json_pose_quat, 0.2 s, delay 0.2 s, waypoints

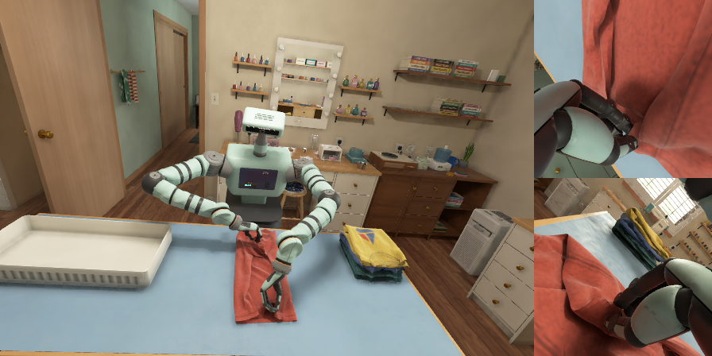R 395 -11 841, 0 34 -94, 7 94 34, 0, tips 14 35 103, 18 47 106, 4 45 104. L 713 41 832, 57 31 -76, -7 94 34, 0, tips 12 -39 102, 17 -48 105, 4 -43 103. Base. Camera 1228 -114 1514, -90 13 -41, 9 99 11
{"right": {"position": [0.395, -0.011, 0.841], "rotation": [0.008, -0.034, -0.985, -0.171], "gripper": 0.000, "thumb": [0.014, 0.035, 0.103], "index": [0.018, 0.047, 0.106], "middle": [0.004, 0.045, 0.104]}, "left": {"position": [0.713, 0.041, 0.832], "rotation": [0.302, 0.019, 0.937, 0.174], "gripper": 0.000, "thumb": [0.012, -0.039, 0.102], "index": [0.017, -0.048, 0.105], "middle": [0.004, -0.043, 0.103]}, "base": [0.000, 0.000, 0.000]}

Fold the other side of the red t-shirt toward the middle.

{"right": {"position": [0.395, -0.010, 0.841], "thumb": [0.015, 0.049, 0.097], "index": [0.017, 0.035, 0.100], "middle": [0.003, 0.042, 0.103]}, "left": {"position": [0.713, 0.043, 0.831], "rotation": [0.296, 0.021, 0.940, 0.169], "thumb": [0.015, -0.051, 0.097], "index": [0.016, -0.037, 0.101], "middle": [0.004, -0.042, 0.102]}}
